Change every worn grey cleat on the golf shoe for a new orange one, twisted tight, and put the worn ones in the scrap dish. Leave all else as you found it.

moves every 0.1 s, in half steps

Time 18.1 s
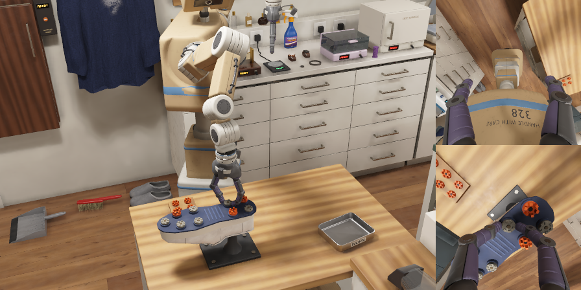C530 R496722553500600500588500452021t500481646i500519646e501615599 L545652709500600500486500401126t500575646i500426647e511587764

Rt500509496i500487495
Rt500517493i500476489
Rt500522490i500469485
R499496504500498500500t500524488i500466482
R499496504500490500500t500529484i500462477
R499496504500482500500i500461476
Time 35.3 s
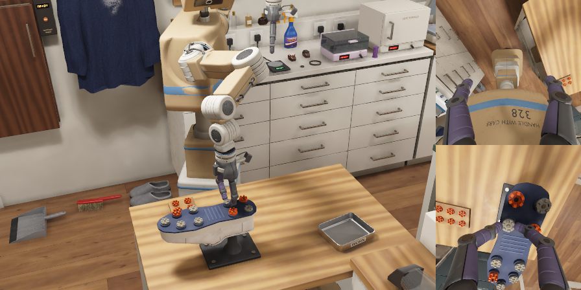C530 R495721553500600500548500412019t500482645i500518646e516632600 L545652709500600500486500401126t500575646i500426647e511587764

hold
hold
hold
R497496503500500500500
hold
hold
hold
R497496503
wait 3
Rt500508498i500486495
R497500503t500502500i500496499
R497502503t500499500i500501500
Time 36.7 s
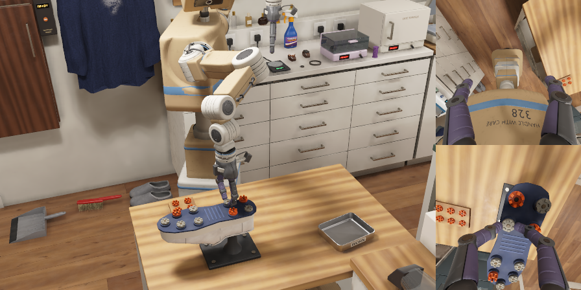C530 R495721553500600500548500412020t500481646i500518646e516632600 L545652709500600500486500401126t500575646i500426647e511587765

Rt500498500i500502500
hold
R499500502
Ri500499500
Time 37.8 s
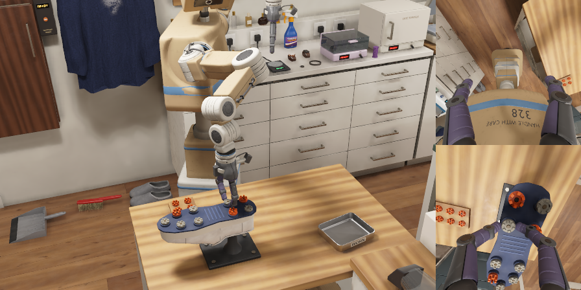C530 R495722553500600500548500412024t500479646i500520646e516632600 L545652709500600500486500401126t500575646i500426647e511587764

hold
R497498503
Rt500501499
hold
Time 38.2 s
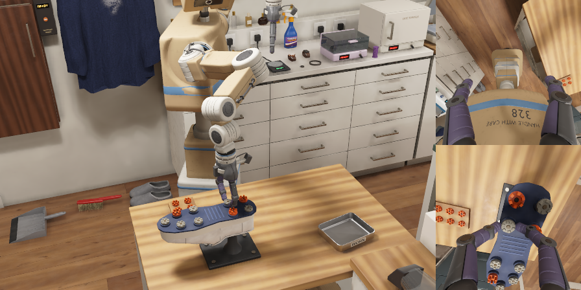C530 R495722553500600500548500412024t500479645i500520646e516633600 L545652709500600500486500401126t500575646i500426647e511587764

Rt500499500i500501500
Rt500506499i500490497
Rt500513496i500480493
Rt500518493i500473488
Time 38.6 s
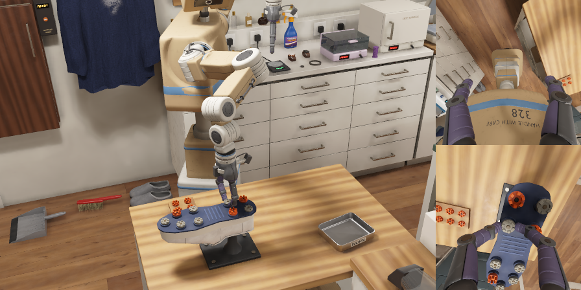C530 R495722553500600500548500412020t500481645i500518645e516633600 L545652709500600500486500401126t500575646i500426647e511587764

Rt500517493
Rt500518493
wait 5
R499494504
hold
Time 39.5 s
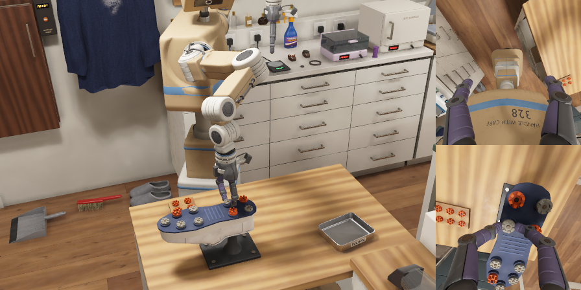C530 R495722553500600500548500412019t500482645i500517645e516633600 L545652709500600500486500401126t500575646i500426647e511587764

R499492502
hold
R497492503
R497492503
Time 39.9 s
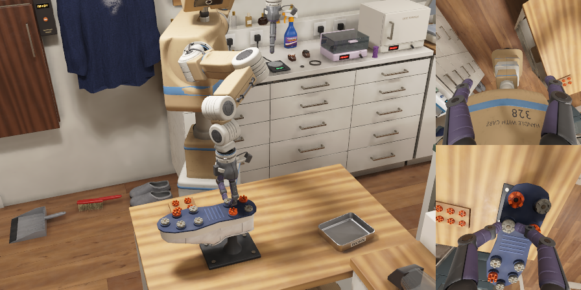C530 R495721553500600500548500412019t500482645i500517645e516632600 L545652709500600500486500401126t500575646i500426647e511587764

hold
R498494501
R497492503
R497492503
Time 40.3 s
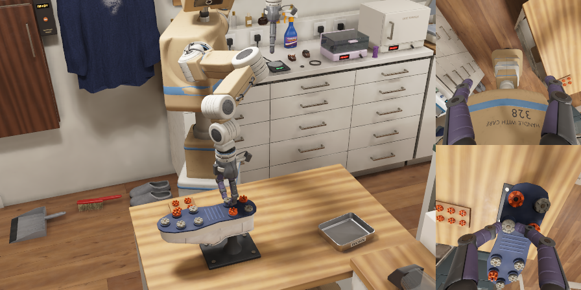C530 R495720553500600500548500412019t500482645i500517645e516632600 L545652709500600500486500401126t500575646i500426647e511587764

R499492502
hold
hold
R497494503
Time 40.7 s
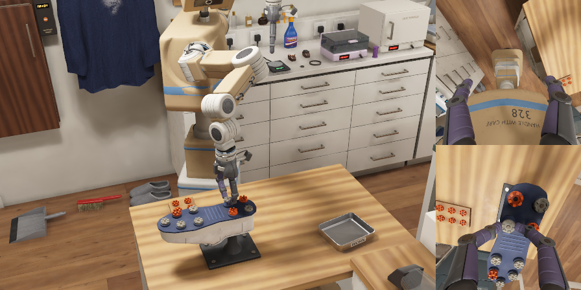C530 R495720553500600500548500412019t500482645i500517645e516631600 L545652709500600500486500401126t500575646i500426647e511587764

R497480503
R501466504
R509456507500502500500e495466511
R521454508501506498500e494456515
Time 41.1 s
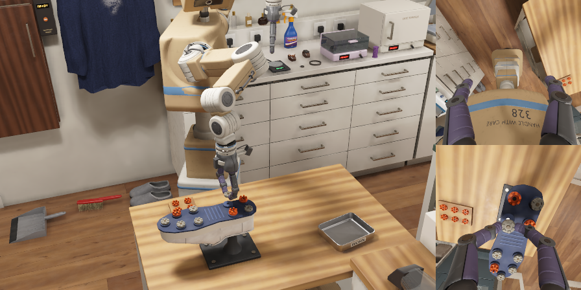C530 R496714553500600500547500412019t500482645i500517645e516627602 L545652709500600500486501401126t500575646i500426647e511587764

R536468512502512494500
R552484515503518490500
R561498518503520488500
R566502517503522488500
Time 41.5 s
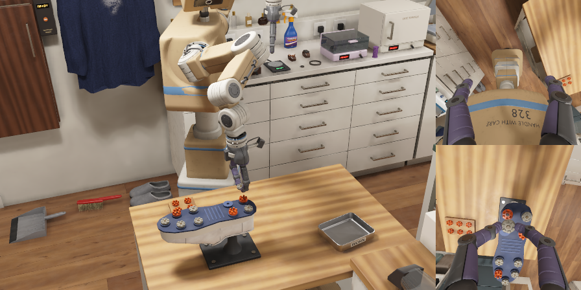C530 R507710556506600501536499407019t500482645i500517645e517622606 L545652709500600500486500401126t500575646i500426647e511587764

R568504517503522488500e505492510
R569504520503522488500
R569502520503522488500
R568504517503520488500
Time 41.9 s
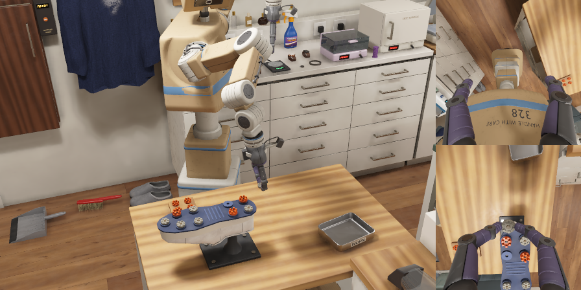C530 R522712560514599502519499402019t500482645i500517645e519620609 L545652709500600500486500401126t500575646i500426647e511587764

R566510517501520488500
R565518514501520488500
R561526511499518489500
R560530509497516489500
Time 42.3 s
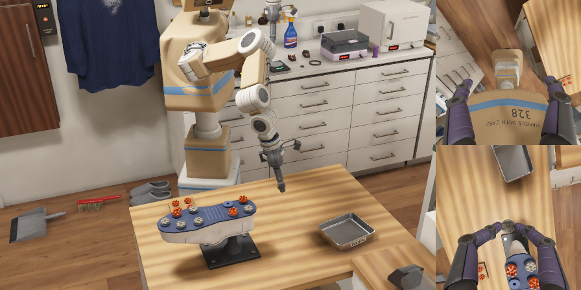C530 R537717562522597501505499400019t500482645i500517645e522622611 L545652709500600500486500401126t500575646i500426647e511587764

R560532509497516489500
R560534507497518489500
R559534506497518489500
R561534505497518489500
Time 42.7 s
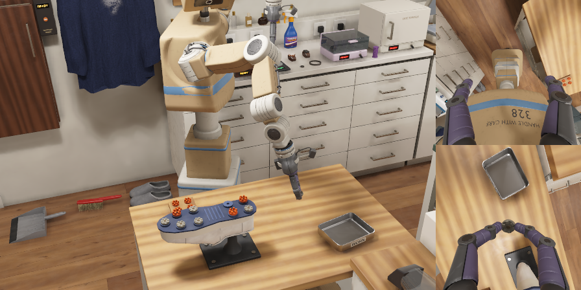C530 R551725564529595496492498400019t500482645i500517645e526628613 L545652709500600500486500401126t500575646i500426647e511587764

R560534507497516489500
R560536507495516488500
R560536507495518488500
R561534505497518489500e524554517
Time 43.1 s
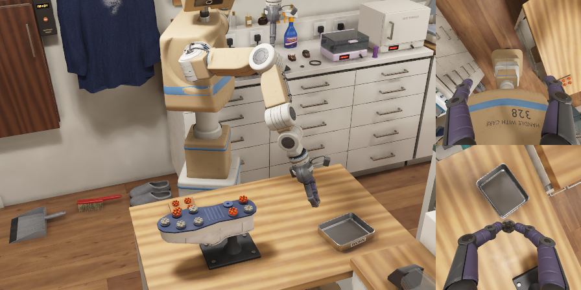C530 R565734565536593490479498402019t500482645i500517645e530635615 L545652709500600500486500401126t500575646i500426647e511587764

R563534506497518489500e527564522
R562538508497518489500e522566523 Le500508494
R560538507495518488500e517566521
R560536507495516488500e511566520
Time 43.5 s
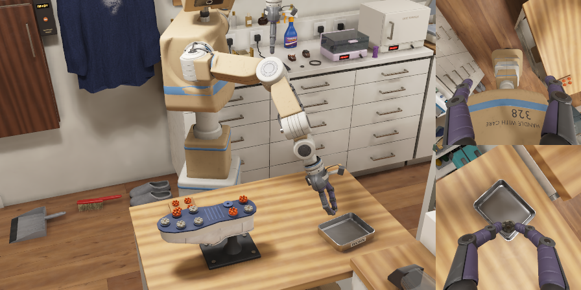C530 R579743566541590483465498406019t500482645i500517645e535649620 L545652709500600500486500401126t500575646i500426647e511587764

R560530507497516489500e504564514 Le502502494
R559534506497516489500
R546528507496514491500e494558505
R532516505496510493500
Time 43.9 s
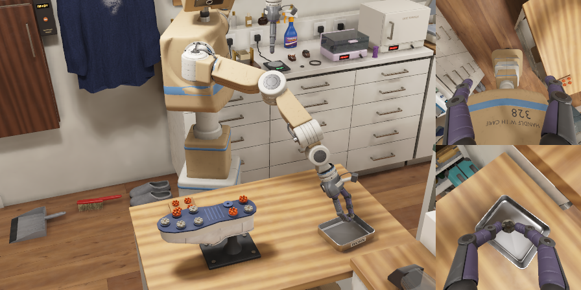C530 R592750566545586477454500411019t500482645i500517645e535661622 L545652709500600500486500401126t500575646i500426647e511586764

R515506506
hold
R497496503
hold
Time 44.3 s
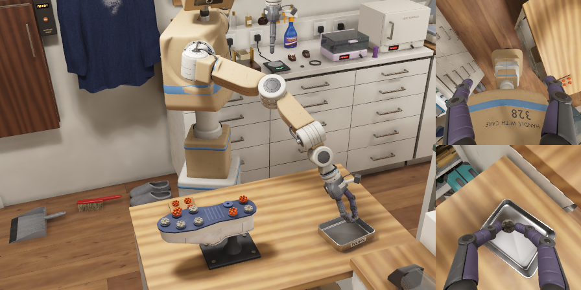C530 R595752567546585475453500412019t500482645i500517645e535663623 L545652709500600500486500401126t500575646i500426647e511586765

hold
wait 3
R495494503
Rt500518492i500475490
hold
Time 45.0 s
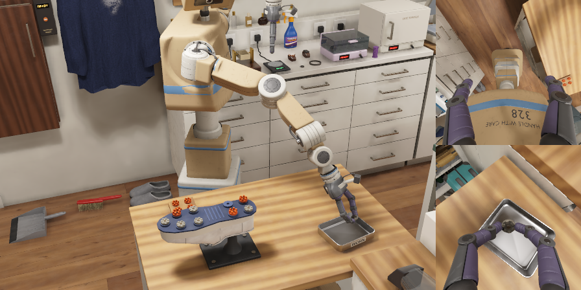C530 R595752567546585475453500412019t500482645i500517646e535663623 L545652709500600500486500401126t500575646i500426647e511586765

hold
R497502503
R497510503e493524494
R497520503
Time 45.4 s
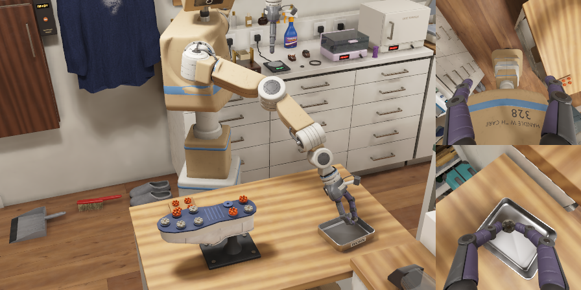C530 R595754567546585475453500412019t500482645i500518646e534665622 L545652709500600500486500401126t500575646i500426647e511586764

R496526505
R497526503e478542483
R496528505
R494524505
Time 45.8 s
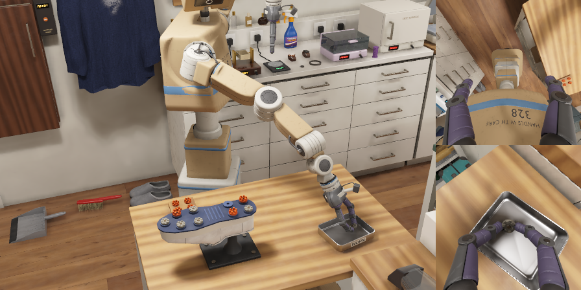C530 R595761567546585475453500412018t500482645i500518646e531673620 L545652709500600500486500401126t500575646i500426647e511586764

R495514503
hold
hold
R496494505
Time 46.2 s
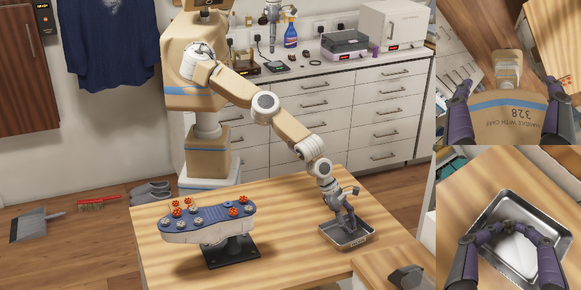C530 R595763567546585475453500412018t500482645i500518646e528676618 L545652709500600500486500401126t500575646i500426647e511586764

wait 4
Rt500509497i500486495
Rt500499500i500499500
Rt500498500i500502500
Rt500496500i500504500
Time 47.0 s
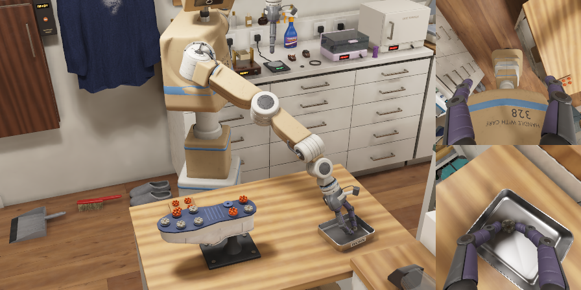C530 R595763567546585475453500412023t500480645i500520647e528676617 L545652709500600500486500401126t500575646i500426647e511586764

Rt500494500i500507500
Rt500493500i500507500
Rt500496500i500504500
hold
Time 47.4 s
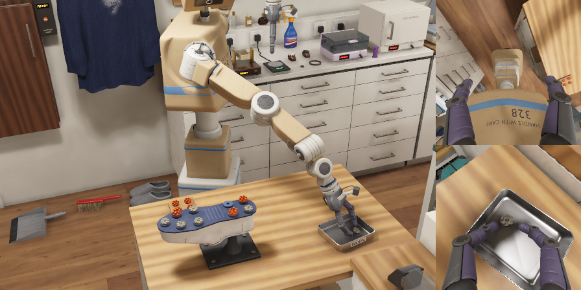C530 R595763567546585475453500412036t500473645i500526647e528676617 L545652709500600500486500401126t500575646i500426647e511586764

Rt500500501
hold
hold
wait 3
R494478505
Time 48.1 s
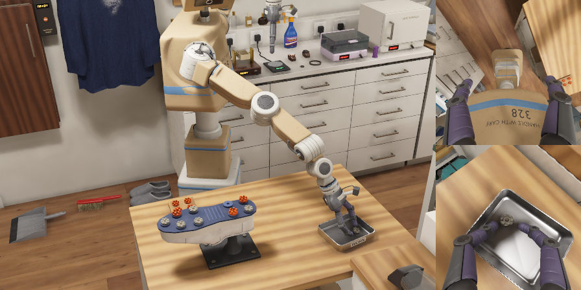C530 R595763567546585475453500412036t500473646i500526647e528676617 L545652709500600500486500401126t500575646i500426647e511586764

R493460504
R492444506
R487434509
R473442513503500503500
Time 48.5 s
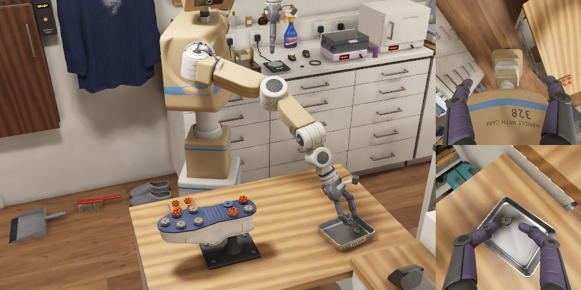C530 R593751567546585475453500412036t500473646i500526647e536666625 L545652709500600501486501401126t500575646i500426647e511586764

R457458519504500507500
R441474523504502509500
R433484524504502509500
R428490527505500510500
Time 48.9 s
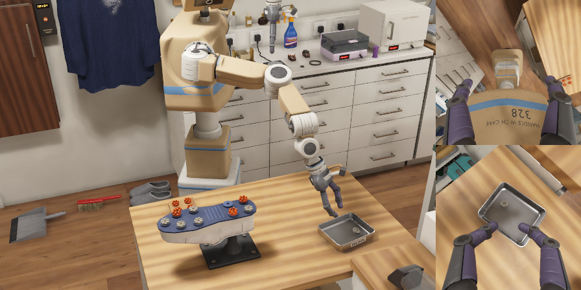C530 R580746572541588477452500412036t500473646i500526647e540659634 L545652709500600501486501401126t500575646i500426647e511586764

R425494528507500512500e506486516
R424494526507500512500
R424494526505498510500
R424496526505500510500
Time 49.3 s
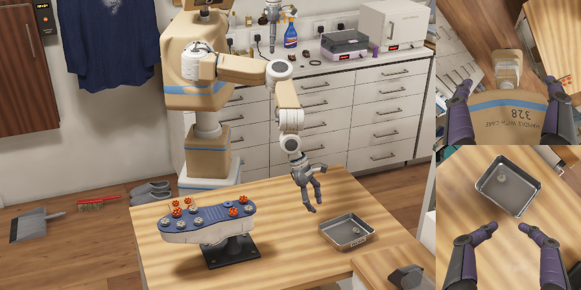C530 R564745577535592481453500412036t500473646i500526647e541657638 L545652709500600501486501401126t500575646i500426647e511586764

R427496529505500512500
R426494526507500512500e502494501
R426494526507500510500
R428494527507500510500
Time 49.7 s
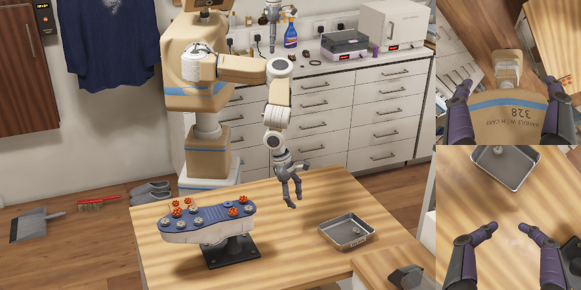C530 R549744583529594484452500412036t500473646i500526647e542656640 L545652709500600500486500401126t500575646i500426647e511587764

R425494528505498512500e498494493
R426496526505498512500e498480485
R425494528507500510500 Le506498495
R423494528507500510500e493474475
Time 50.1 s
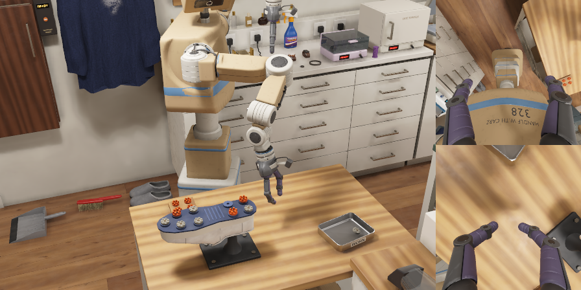C530 R533743588522597488452500412036t500473646i500526647e542652638 L545651709500600500486500401126t500575646i500426647e510588764

R424496526507500510500e493476473 Le507494498
R426498526507500510500e493486473
R424496526505500510500e490480468 Le495514494
R424496518504500509500
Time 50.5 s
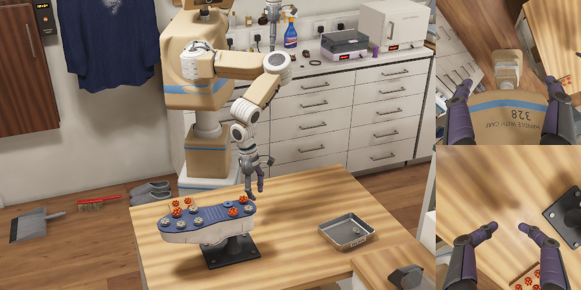C530 R517743593515598491452500412036t500473646i500526647e540647631 L545652709500600500486500401126t500575646i500426647e512586764

R423504513505500510500
R424502505506500508500
R423506499504500507500e472500440
R424510497502500507500e463492433
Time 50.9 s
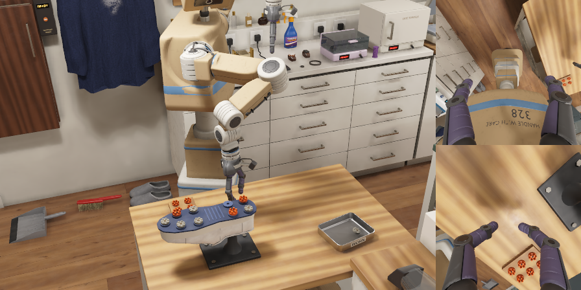C530 R500745593510599494453500412036t500473646i500526647e535648620 L545652709500600500486500401126t500575646i500426647e511586764

R424510497503500505500 Le499504496
R423510499505500506500
R424508497504500507500
R422512496502500507500
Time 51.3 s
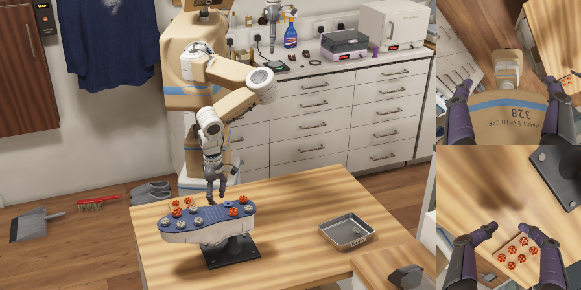C530 R484748592505600497453500412036t500473646i500526647e526651607 L545652709500600500486500401126t500575646i500426647e511587764

R424510495502500507500
R424510495502502507500
R426510495503500505500
R440506497503500505500
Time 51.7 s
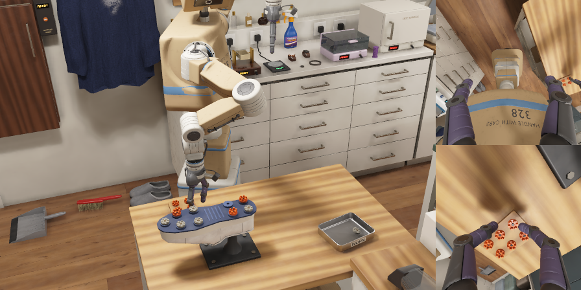C530 R468751591501600499453500412036t500473646i500526647e515657597 L545652709500600500486500401126t500575646i500426647e511587764

R458502500
R477500502
hold
hold
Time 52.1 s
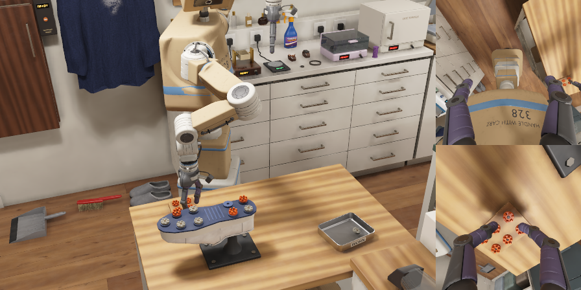C530 R464751591500600500452500412036t500473646i500526647e511658594 L545652709500600500486500401126t500575646i500426647e511587764

hold
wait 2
R500498500
hold
hold
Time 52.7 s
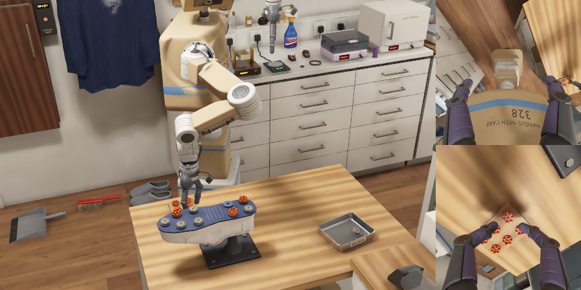C530 R464751590500600500452500412036t500473646i500526647e511658594 L545652709500600500486500401126t500575646i500426647e511587764

R499496504
hold
R499498502
R499504502
R499512502
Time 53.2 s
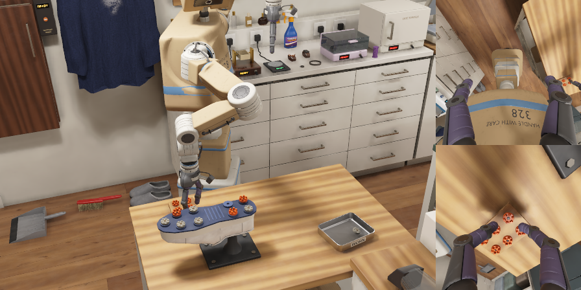C530 R464752591500600500452500412036t500473646i500526647e512658595 L545652709500600500486500401126t500575646i500426647e511587764

R499520502
R497524503
R499522502
R499514502
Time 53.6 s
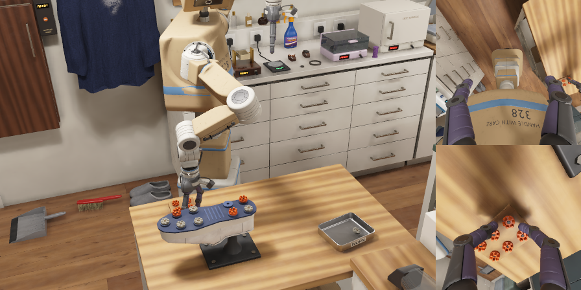C530 R464757591500600500452500412036t500473646i500526647e511662595 L545652709500600500486500401126t500575646i500426647e511587764

R499506502
hold
hold
hold
R499498502
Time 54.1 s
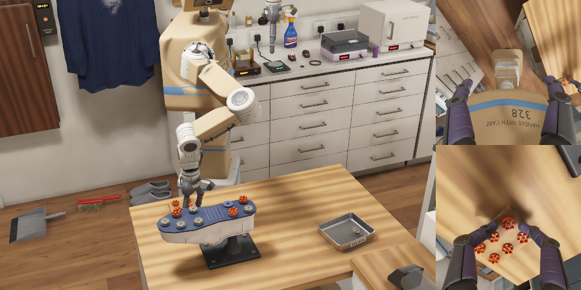C530 R464759591500600500452500412036t500473646i500526647e511662595 L545652709500600500486500401126t500575646i500426647e511587764

R499502502
R498506501
R497506503
R497504503
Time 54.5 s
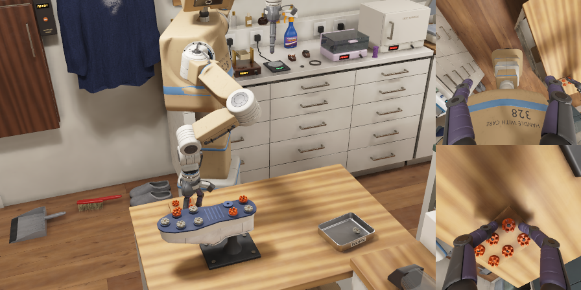C530 R464760591500600500452500412036t500473646i500526647e511664595 L545652709500600500486500401126t500575646i500426647e511587764

hold
R499496502
hold
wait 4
Rt500506500i500495500
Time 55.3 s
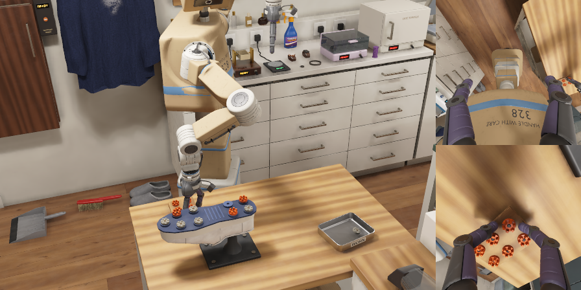C530 R464760591500600500452500412036t500473646i500526646e511663595 L545652709500600500486500401126t500575646i500426647e511587764

R498496501
R496496501t500506500i500495500
Rt500506500i500495500
Rt500506500i500495500
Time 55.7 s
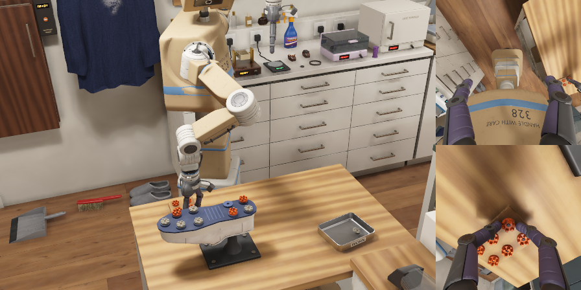C530 R464760590500600500452500412023t500481646i500520647e510663595 L545652709500600500486500401126t500575646i500426647e511587764

Rt500506500i500495500
Rt500506497i500491497
R499498502t500513494i500480492
Rt500519490i500470485
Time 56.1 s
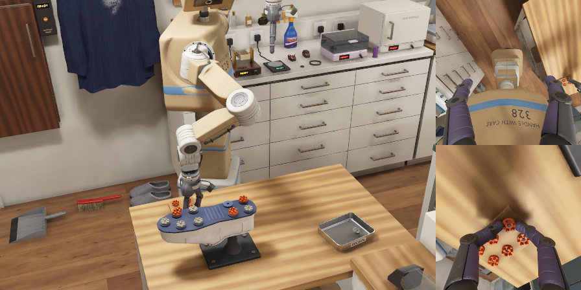C530 R464760590500600500452500412018t500484646i500519646e511663595 L545652709500600500486500401126t500575646i500426647e511587764

Ri500472486
Rt500519491i500471486
hold
Rt500518492
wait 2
R498494501
R498492501
R499488502
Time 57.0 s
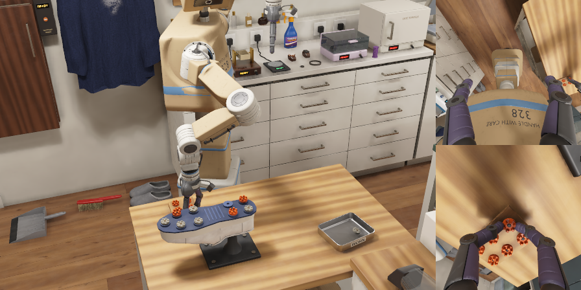C530 R464759590500600500452500412018t500484645i500518646e511663595 L545652709500600500486500401126t500575646i500426647e511587764

R499486502
R499486504
R499486504
R498486501
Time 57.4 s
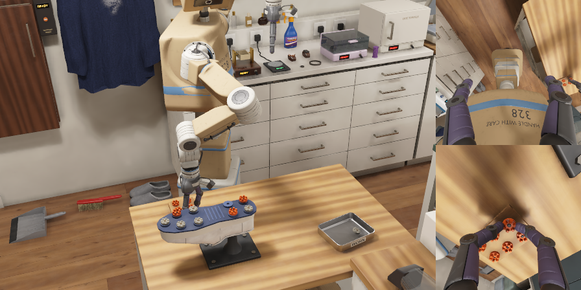C530 R464757590500600500452500412018t500484645i500518646e511662595 L545652709500600500486500401126t500575646i500426647e511587764

R498486501
R498486501
R499486502
R499488504
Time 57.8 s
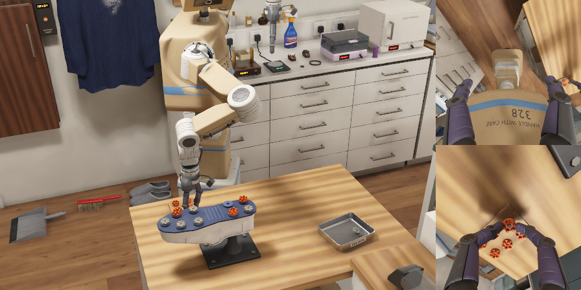C530 R464754590500600500452500412018t500484645i500518646e511660595 L545652709500600500486500401126t500575646i500426647e511587764

hold
hold
hold
R500480500
R503462497e504464499
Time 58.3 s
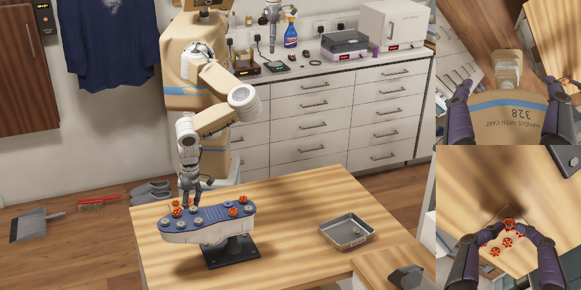C530 R464753590500600500452500412018t500484645i500518646e512659595 L545652709500600500486501401126t500575646i500426647e511587764

R506444495e504442499
R506430493e506430502 Le500506494
R508424494e509428507
R508424494 Le495510494
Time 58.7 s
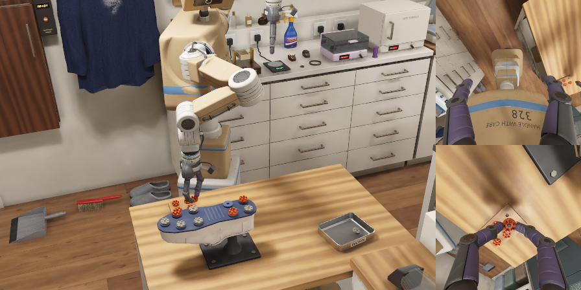C530 R466739589500600499452500412018t500484645i500518646e513645595 L545652709500600501486501401126t500575646i500426647e512586764

R507424491e507430519
R509426492
R512428489e507434525
R516436480e505434526
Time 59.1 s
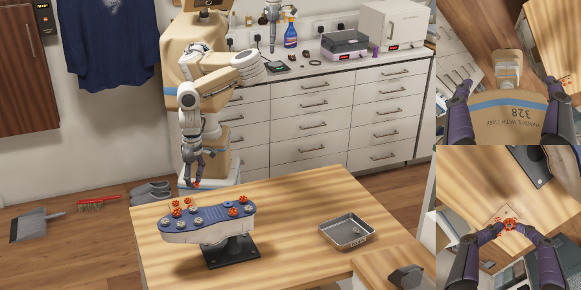C530 R469723586500600499452499412018t500484645i500518646e515630600 L545652709500600500486501401126t500575646i500426647e511587764

R526448468
R533456457
R539460453
R539462451
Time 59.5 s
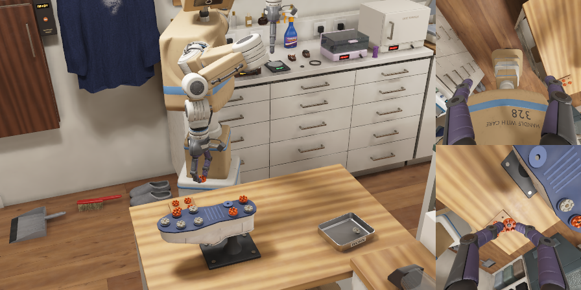C530 R476713577500600500452500412018t500484645i500518646e517622605 L545652709500600500486501401126t500575646i500426647e511586764

R539464451
R539470451
R542484450
R544496450
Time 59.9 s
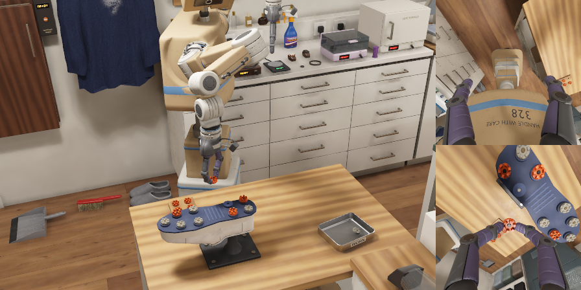C530 R485708565500600500452500412018t500484645i500518646e516620606 L545652709500600500486500401126t500575646i500426647e511586765

R545506451e485502485
R540512455
R527518470
R514520487
